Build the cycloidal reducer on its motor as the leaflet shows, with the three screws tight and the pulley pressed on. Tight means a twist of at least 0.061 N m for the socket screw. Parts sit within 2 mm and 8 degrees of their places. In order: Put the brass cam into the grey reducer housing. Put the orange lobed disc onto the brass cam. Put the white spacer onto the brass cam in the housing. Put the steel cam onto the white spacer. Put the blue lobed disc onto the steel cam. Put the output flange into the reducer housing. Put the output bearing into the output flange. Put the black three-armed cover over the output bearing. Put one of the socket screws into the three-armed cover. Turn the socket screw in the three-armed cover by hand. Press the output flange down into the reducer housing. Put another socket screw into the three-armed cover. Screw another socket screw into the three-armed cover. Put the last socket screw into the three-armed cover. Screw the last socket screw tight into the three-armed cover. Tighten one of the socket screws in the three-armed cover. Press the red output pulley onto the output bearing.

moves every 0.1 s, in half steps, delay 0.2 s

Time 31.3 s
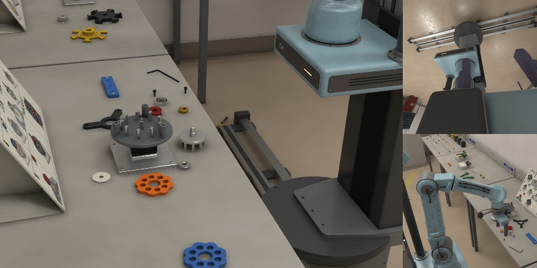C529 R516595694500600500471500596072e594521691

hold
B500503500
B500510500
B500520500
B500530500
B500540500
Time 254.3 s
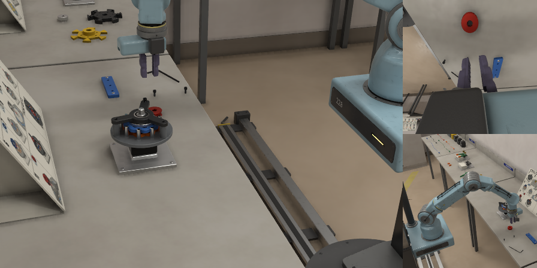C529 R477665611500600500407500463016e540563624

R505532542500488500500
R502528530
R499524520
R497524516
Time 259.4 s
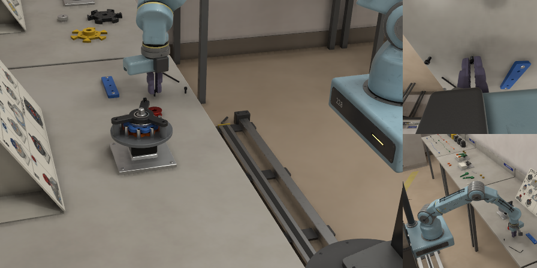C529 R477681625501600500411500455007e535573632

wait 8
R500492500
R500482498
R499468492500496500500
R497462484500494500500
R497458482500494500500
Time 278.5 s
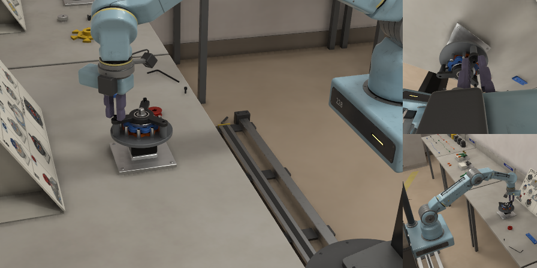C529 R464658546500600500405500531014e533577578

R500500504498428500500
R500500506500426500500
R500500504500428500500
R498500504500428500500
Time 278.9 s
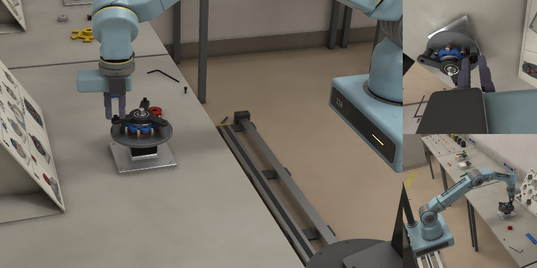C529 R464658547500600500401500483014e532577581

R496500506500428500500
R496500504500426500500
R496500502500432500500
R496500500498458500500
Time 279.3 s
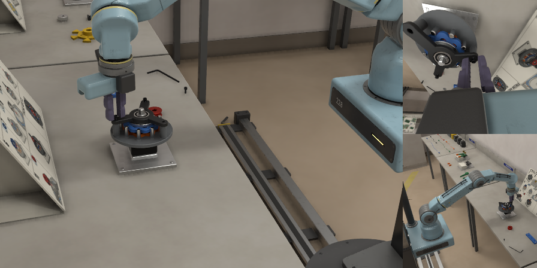C529 R463658548500600501431501428014e530579585

R498500496
hold
hold
R498500500500500500493
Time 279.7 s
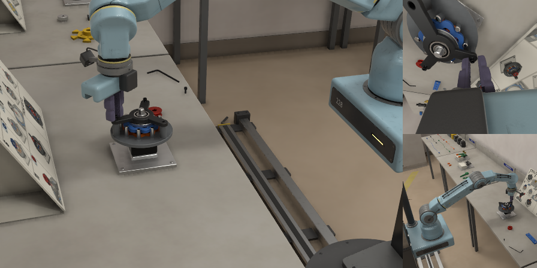C529 R462658548500600500445500416014e530580586

hold
R500500500
R500500500500502500497
hold
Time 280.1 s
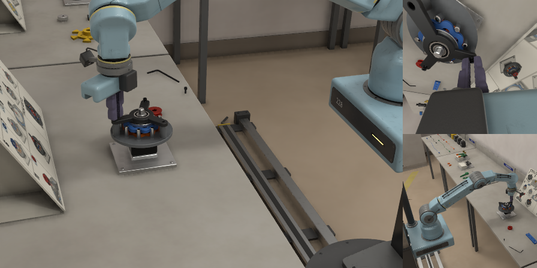C529 R462658548500600500445500416007e530580586

hold
hold
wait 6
R502500500500530500500
R502502500500562500500
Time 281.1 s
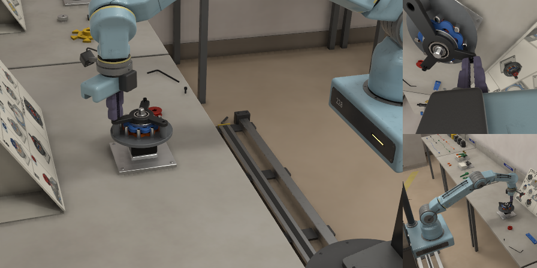C529 R462658548500600500445500417007e530580586

R502502500502572500500
R502502498502572500500
R502500498500574500500
R502500498500576500500
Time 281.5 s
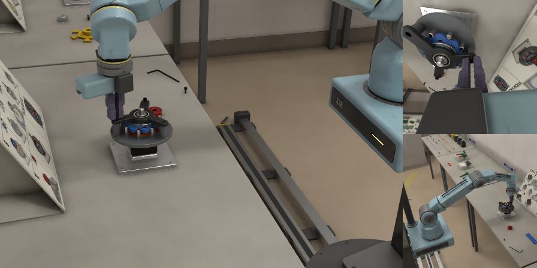C529 R462658547500600500415500447007e530579584

R502500498500574500500
R502500498500572500500e503500490
R502500498500572498500
R502502498500574498500
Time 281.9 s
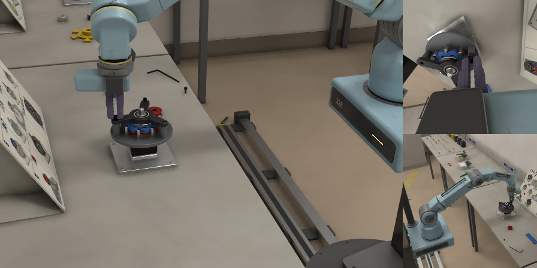C529 R463658547500600500400500501007e532578580

R502502498502572500500
R502500498502572500500
R502500498500574498500
R502500498500572498500
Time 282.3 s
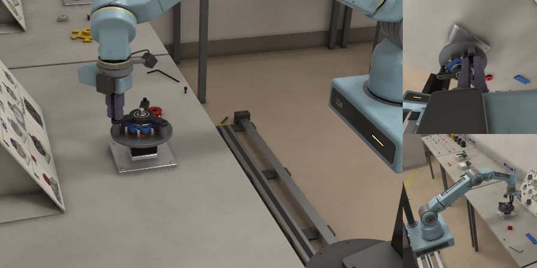C529 R463658546499600500420500560007e533578577

R500502498500574500500
R500502496500574500500
R500502498500572498500
R500502498500572498500
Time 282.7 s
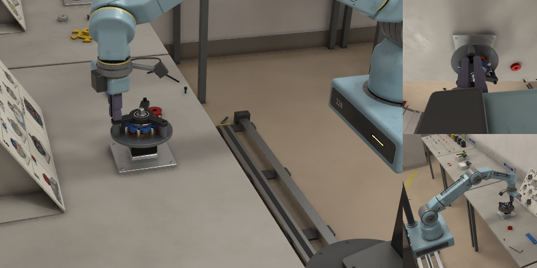C529 R462658546499600500458500591007e534578574

R500500498500572498500
R500500498500574500500
R498500498500572500500
R498500498500572498500
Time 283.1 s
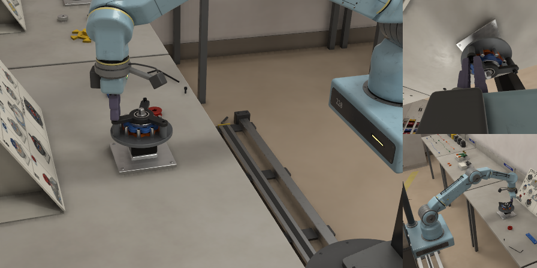C529 R462658546500600500512500599007e535579570

R498500498500572498500
R498500498498574500500
R498500498498574500500
R498498500500572500500
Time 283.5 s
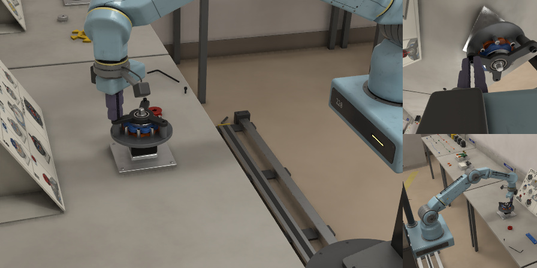C529 R461658546500600500568500573007e536580566

R498498500500572500500
R500498500500572500500
R500498500500572500500
R500498500500572500500
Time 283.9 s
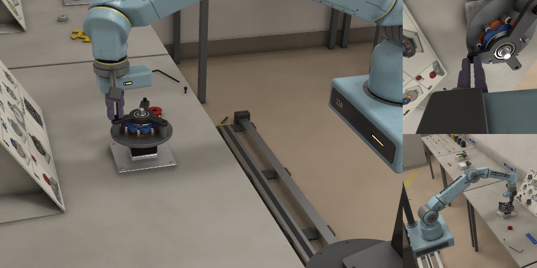C529 R461658546500600500596500526007e537581562

R500498500500572502500
R500498500500572502500
R500498500498572500500
R500498500498574500500
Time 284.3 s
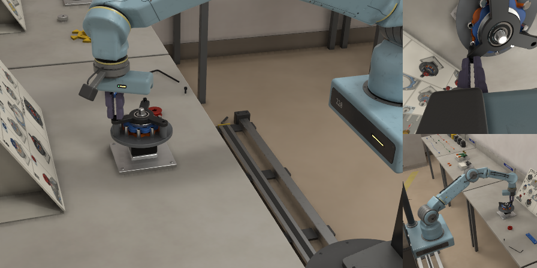C529 R461658547500600501598501478007e538582560

R500498500500574500500
R500500500500572500500
R500500500500572502500
R500500500500568502500
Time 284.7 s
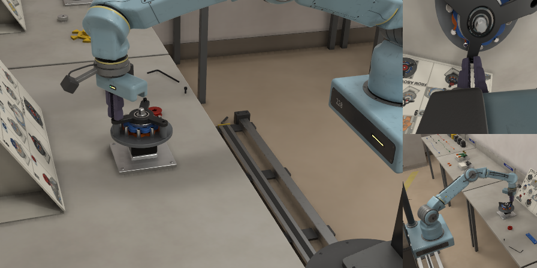C529 R461658547500600500566500425007e539585556

R500500500500540500500
R500500500500514500500
hold
hold
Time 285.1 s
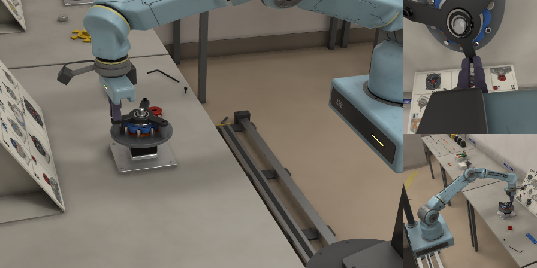C529 R461658547500600501538500407007e540586553

R500500498500498500508
hold
hold
hold
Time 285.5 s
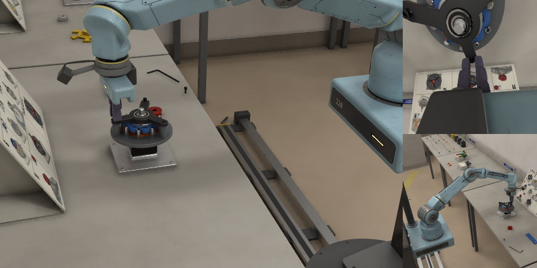C529 R461658548500600501538500408016e540586553

R500500498
R498500502
R496498504498494500500
R496500502498468500500
R496500500500442500500
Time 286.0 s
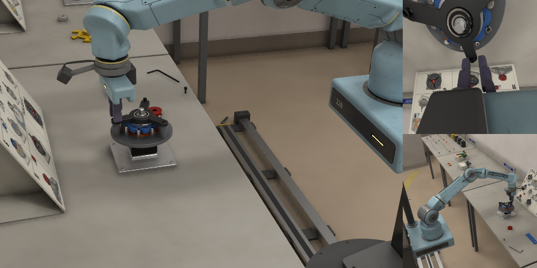C529 R461658548500600500539500408015e540586553

R496500498500430500500
R498500496500426500500
R498500498500426500500
R498500498500428500500
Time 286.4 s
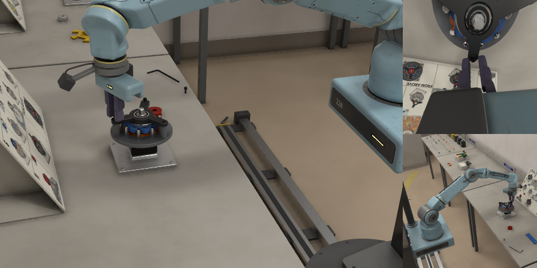C529 R460658547500600500579500439015e538584557

R498500496500428500500
R498500496500428500500
R500500496500428500500
R500500496500428500500
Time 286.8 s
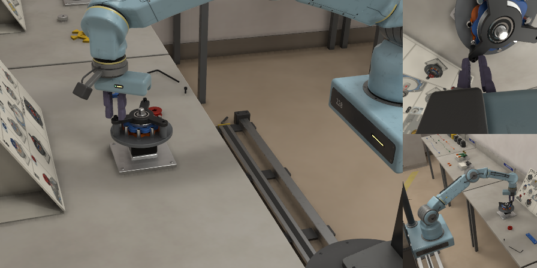C529 R460658546500600500599500490015e537583561

R502500496500428500500
R502500496500426500500
R502500496500426500500
R502500496500428500500
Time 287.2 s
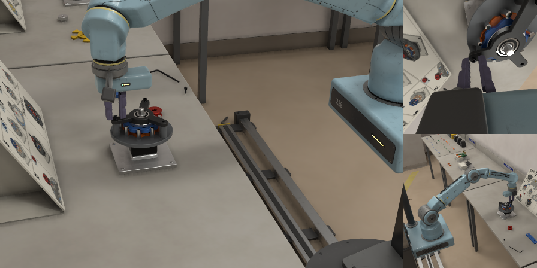C529 R461658546500600500593500538015e536582563

R502500496500428500500
R504500498500428500500
R504500498500428500500
R506500498500428500500
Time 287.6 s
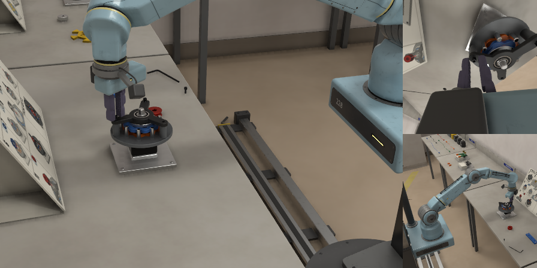C529 R461658545500600500553500585015e535581567

R504500498500428500500
R504500498500426500500
R504500500500428500500
R504500502500430500500
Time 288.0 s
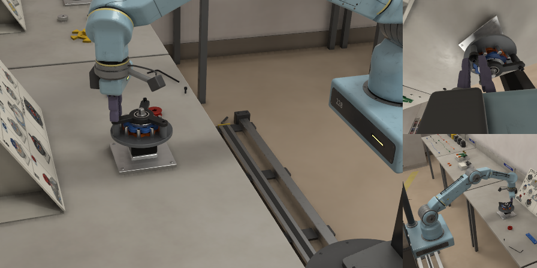C529 R462658545500600499499501600015e535579570

R504500502500428500500
R504500502500426500500
R504498502500428500500
R504498504500428502500
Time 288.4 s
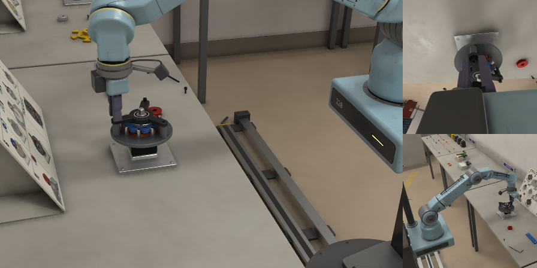C529 R463658545500600500453501588015e534579573

R504500502500426502500
R502500502500428500500
R500500504500428500500
R502500506500428500500
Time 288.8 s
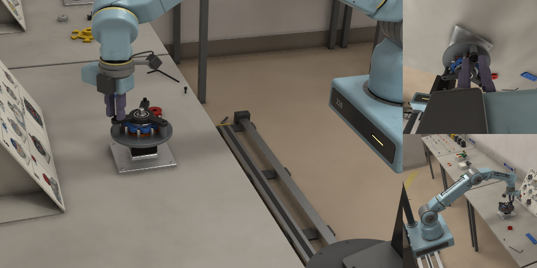C529 R464658546500600500413500550015e533577577

R502500504500428500500
R500500504500428500500
R498500506500428500500
R498500504500426500500
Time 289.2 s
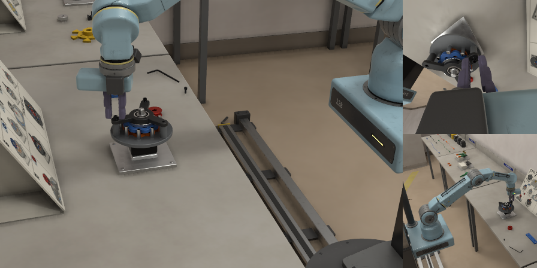C529 R464658547500600500400500497015e532577580

R498502504500426500500
R498502504500428500500
R498500504500428500500
R496500502500434500500
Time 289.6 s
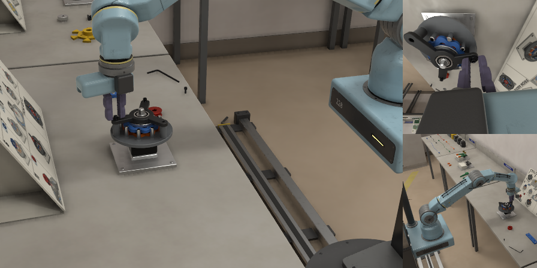C529 R463658548500600500417500444015e531578584

R496500498500458500500
R496500496
hold
hold
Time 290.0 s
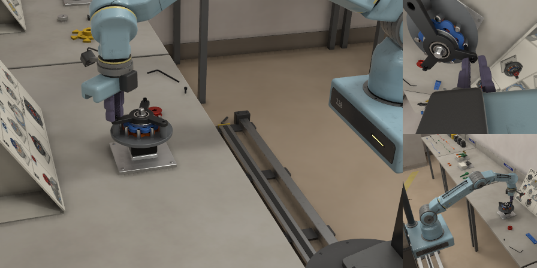C529 R462658548500600500445500416015e530580586

R498500498500500500492
hold
hold
hold
hold
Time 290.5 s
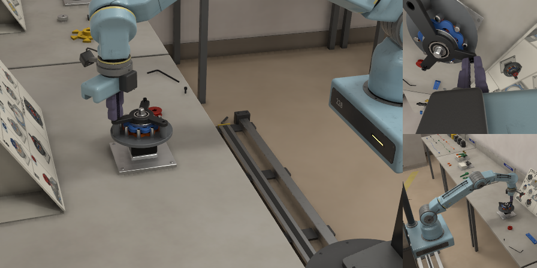C529 R462658548500600501445501416007e530580585

R500500500498502500497
hold
R500500500500500500500
hold
